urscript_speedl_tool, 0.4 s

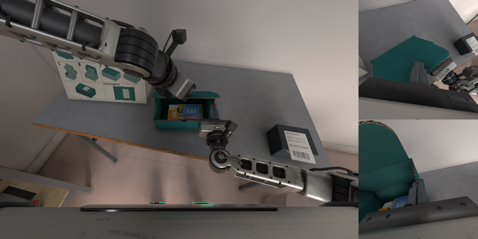R 130 396 325, 4 0 100, 100 4 -4, 2. L 26 286 300, 47 78 41, 66 0 -75, 0. Base. Head 0 56. Camera 520, 0 83 56, 100 0 0

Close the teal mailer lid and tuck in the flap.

speedl(in_tool([0.000, 0.000, 0.000, 0.00, 0.00, 0.00]), a=5) # right
rq_move(255) # right
speedl(in_tool([-0.020, 0.009, 0.010, 0.02, 0.01, -0.05]), a=5) # left
rq_move(244) # left
set_base([0.000, 0.000, 0.000])
set_head([0.00, 0.00])
